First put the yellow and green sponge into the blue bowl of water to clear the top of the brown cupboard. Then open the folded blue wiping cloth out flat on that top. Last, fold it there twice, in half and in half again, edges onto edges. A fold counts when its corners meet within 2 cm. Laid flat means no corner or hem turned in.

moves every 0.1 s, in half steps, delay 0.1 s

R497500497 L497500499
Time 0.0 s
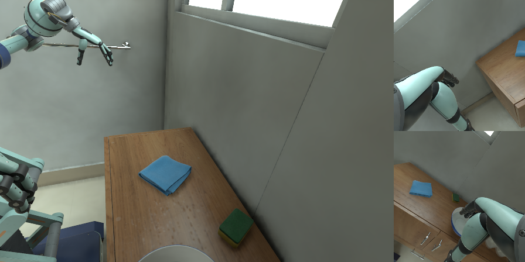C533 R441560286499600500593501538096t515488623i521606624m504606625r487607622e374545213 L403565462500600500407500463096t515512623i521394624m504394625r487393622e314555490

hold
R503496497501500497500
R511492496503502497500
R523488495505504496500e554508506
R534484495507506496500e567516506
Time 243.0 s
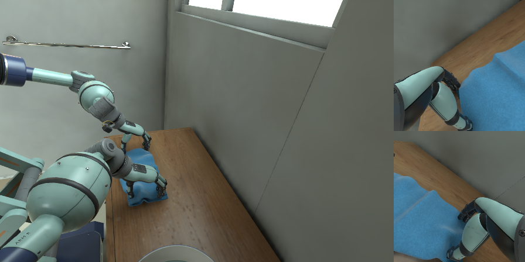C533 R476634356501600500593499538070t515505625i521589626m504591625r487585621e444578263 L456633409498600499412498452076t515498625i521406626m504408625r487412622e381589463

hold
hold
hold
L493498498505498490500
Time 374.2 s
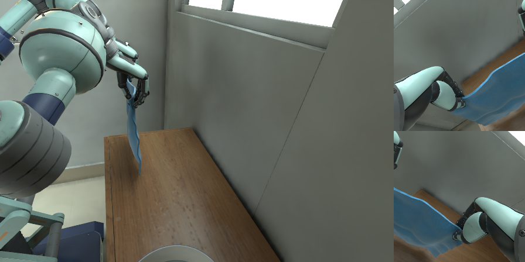C533 R465566380500600500592500538000t516538625i521553626m506552626r487547622e450543292 L448564427501600500406501465000t515459625i521448626m503452626r488453622e353512467

hold
hold
hold
hold
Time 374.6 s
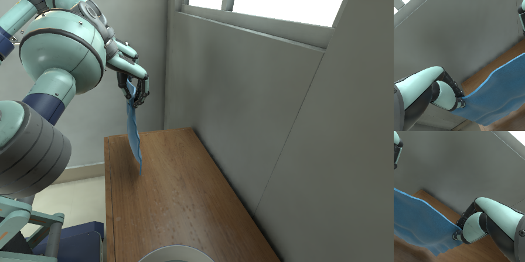C533 R465566380500600500592500538000t516538625i521553626m506552626r487547622e450543292 L448564427501600500406501465000t515459625i521448626m503452626r488453622e353512467

hold
hold
hold
hold
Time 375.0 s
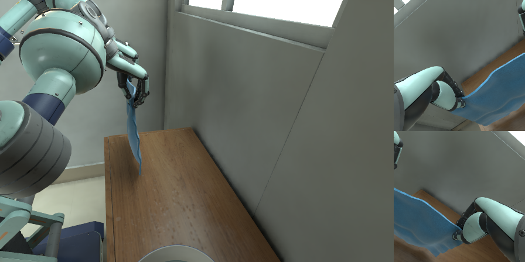C533 R465566380500600500592500538000t516538625i521553626m506552626r487547622e450543292 L448564427501600500406501465000t515459625i521448626m503452626r488453622e353512467

hold
hold
hold
hold
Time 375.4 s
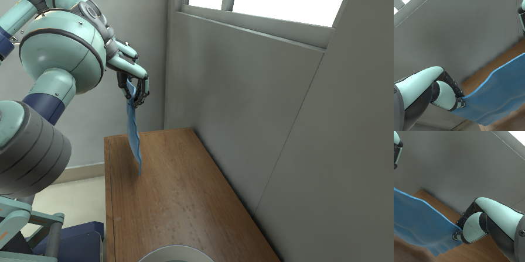C533 R465566380500600500592500538000t516538625i521553626m506552626r487547622e450543292 L448564427501600500406501465000t515459625i521448626m503452626r488453622e353512467

hold
hold
hold
hold
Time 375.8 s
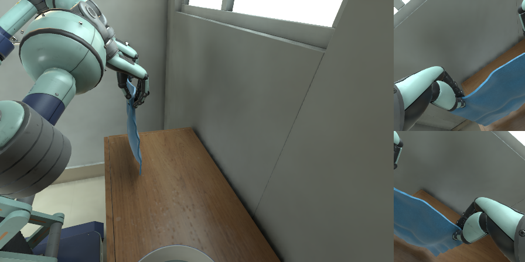C533 R465566380500600500592500538000t516538625i521553626m506552626r487547622e450543292 L448564427501600500406501465000t515459625i521448626m503452626r488453622e353512467

hold
hold
hold
hold
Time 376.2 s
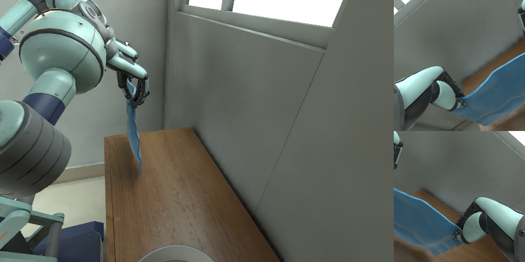C533 R465566380500600500592500538000t516538625i521553626m506552626r487547622e450543292 L448564427501600500406501465000t515459625i521448626m503452626r488453622e353512467

R475498489501500502500e499500498 L475498489499502503500
R453498479499500504500 L452498480499502504500
R436498470497500505500e496492489 L434496471497500505500
R426496467496500508500e493480483 L426496467496500508500
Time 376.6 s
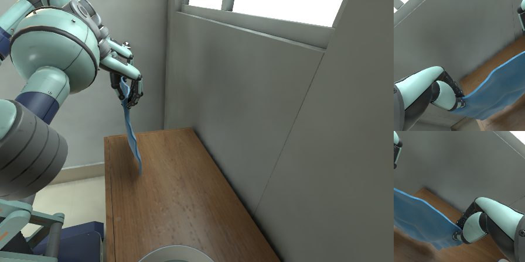C533 R459566378498600499592502538000t516538625i521553626m506552626r487547622e450542291 L441564425499600500406499466000t515459625i521448626m503452626r488453622e351511467

R424498466497500509500e489472480 L424498468496500508500
R424498466497500509500e487468479 L423498468497500509500
R426500465497500509500e488474483 L424498468497500509500
R426502467497500509500e489478485 L424502468497500509500
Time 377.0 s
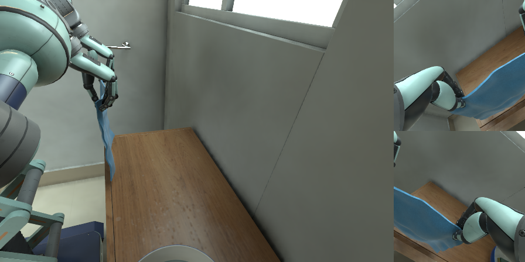C533 R443566370492600497592508538000t516538625i521553626m506552626r487547622e447535285 L426564418493600497406493466000t515459625i521448626m503452626r488453622e344510469

R434518471496500508500e491484486 L434518471496500508500
R448536477496500506500e499502490 L446536477498500507500
R469554487e510524497 L468554485
R486566496 L485566492
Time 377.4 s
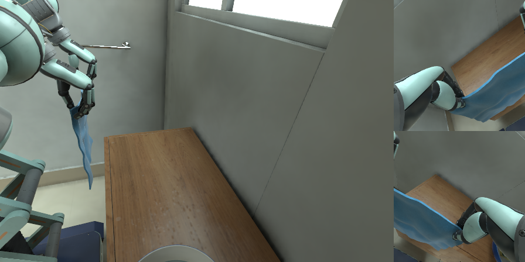C533 R431572364488599495592513537000t516538625i521553626m506552626r487547622e444530282 L413570413489599496407488466000t515459625i521449626m503452626r488453622e339509469

R498570501501500502500 L497570497498502501500
R507570502 L504568501e540526508
R524558509 L522558510498500501500e545524504
R543548516 L541548516
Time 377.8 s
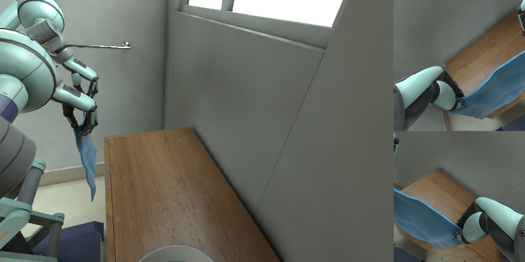C533 R432586365487599495592514537000t516538625i521553626m506552626r487547622e447537282 L413584413488599495407487466000t515459625i521449626m503452626r488453622e344513471

R558536523499500503500 L557538521499500503500
R565530525 L563530526
R566524527501500502500 L566526527501500502500
R563522526501500502500 L563524526e550526492
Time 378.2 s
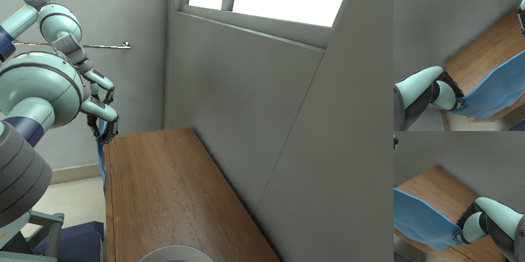C533 R444594370485599494591516537000t516538625i521553626m506552626r487547622e449544283 L426592418486599494407485466000t515459625i521448626m503452626r488453622e352517472

R563524526 L563526526500500500500e549526490
R562528524500500500500 L561528527499500503500e549528490
R560532525499500503500 L561532527
R560534525 L560536525499500503500
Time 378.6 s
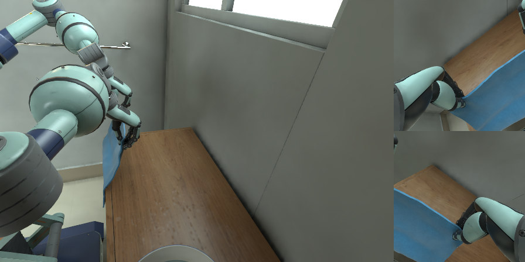C533 R458600375484598493591518537000t516538625i521553626m506552626r487547622e451549285 L440598423484599494407483466000t515459625i521448626m503452626r488453622e360521470

R560538525499500503500 L559538525499500503500
R558540523499500504500 L558540523497500503500
R556542524499500504500 L556542524499500504500e557542482
R555542522499500503500 L555542522499500504500e560544477
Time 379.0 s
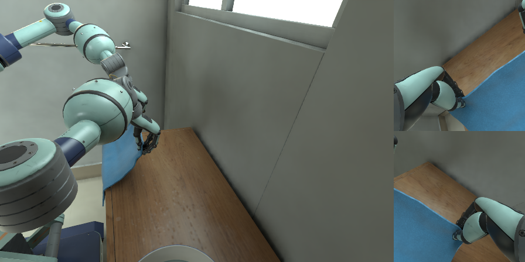C533 R471609381480598492590522537000t516538625i521553626m506552626r487547622e452554290 L453607429481598492408480466000t515459625i521448626m503452626r488453622e369528469

R557540521499500503500 L555542522499500503500e557546475
R555542522499500504500 L555544522499500503500
R553540521499500504500 L552540523499500503500
R548536520 L547536521499500503500
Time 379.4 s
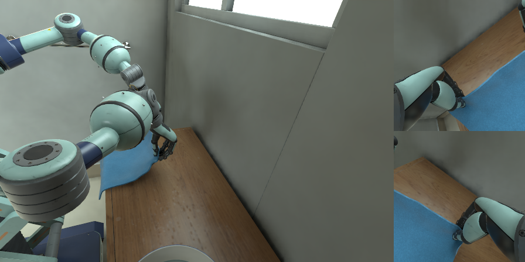C533 R484618386477597490589525537000t516538625i521553626m506552626r487547622e453560298 L466616434478597491409476467000t515459625i521448626m503452626r488453622e378535465

R539530517500502500500 L539530517
R531524513 L533526512500500500500
R531522511 L531522511
R531524513 L530522514
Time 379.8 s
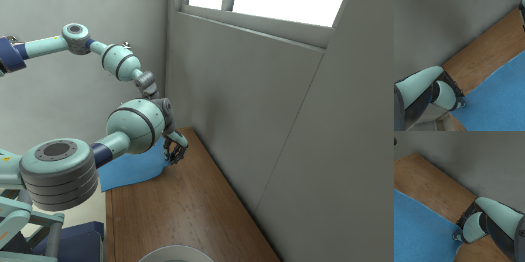C533 R493624389476597490590526536000t516538625i521553626m506552626r487547622e453564305 L475623437476597491409475467000t515459625i521448626m503452626r488453622e385543461

R531524513 L530524514
R529522512 L530524514
R526520510 L526522510
R521518508 L524518509
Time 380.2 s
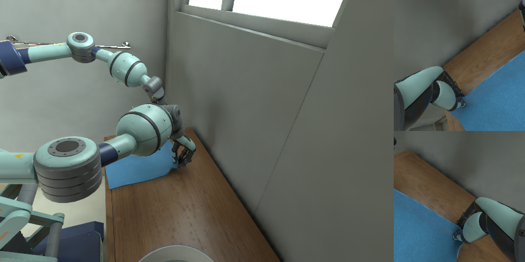C533 R500630392476597490589526536000t516538625i521553626m506552626r487547622e452567311 L482628441477597490409475467000t515459625i521448626m503452626r488453622e390550458

R512510505500498500500 L512510505e528530468
Le520520477
hold
hold
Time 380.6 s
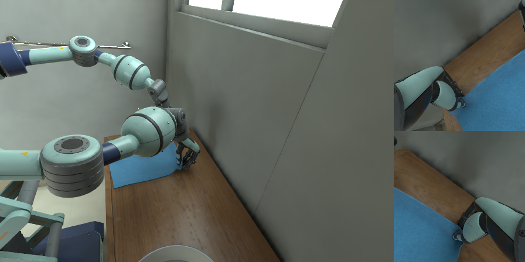C533 R503632394476596490589526537000t516538625i521553626m506552626r487547622e451569315 L485630442477597490409475467000t515459625i521448626m503452626r488453622e393552455

hold
hold
hold
hold
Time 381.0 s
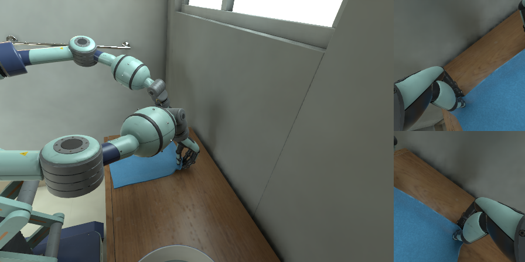C533 R503632394476597490589526537000t516538625i521553626m506552626r487547622e451569315 L485630442477597490409475467000t515459625i521448626m503452626r488453622e393552455

hold
hold
hold
hold
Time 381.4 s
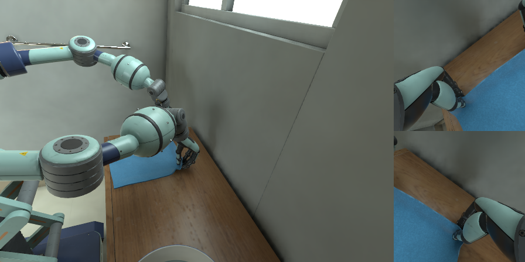C533 R503632394476597490589526537000t516538625i521553626m506552626r487547622e451569315 L485630442477597490409475467000t515459625i521448626m503452626r488453622e393552455

hold
hold
hold
hold
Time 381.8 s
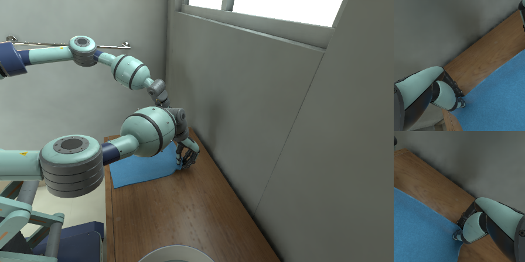C533 R503632394476597490589526537000t516538625i521553626m506552626r487547622e451569315 L485630442477597490409475467000t515459625i521448626m503452626r488453622e393552455

hold
hold
hold
hold
